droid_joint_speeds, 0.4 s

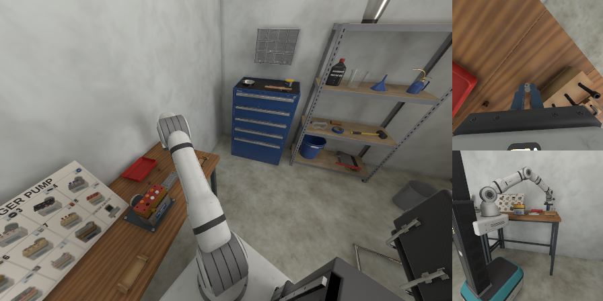R joints 23 56 64 0 60 -1, 697 -272 840, 0 0 -100, -38 -92 0, 12. Torso joints 455. Base. Head -51 40. Camera -22 84 1496, 48 -59 -64, -77 -63 0

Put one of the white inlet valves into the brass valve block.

[-0.21, -0.31, 0.12, 0.00, 0.18, 0.21, 1.00, 0.000, 0.000, 0.000, 0.000, 0.00, 0.00]
